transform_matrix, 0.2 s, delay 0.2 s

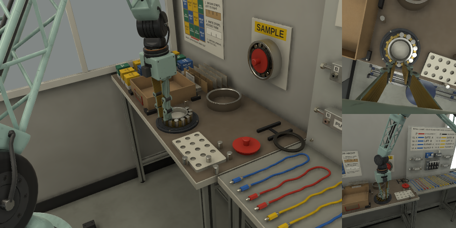R 532 549 67, 0 0 -100, 18 -98 0, 26. Camera 197 -421 646, 30 81 -50, 91 -40 -11
matrix: 0.985 0.175 -0.003 0.532 0.175 -0.985 -0.002 0.549 -0.003 0.001 -1.000 0.067; gripper: 0.026

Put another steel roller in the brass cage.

matrix: 0.985 0.175 -0.003 0.532 0.175 -0.985 -0.001 0.546 -0.003 0.001 -1.000 0.074; gripper: 0.032
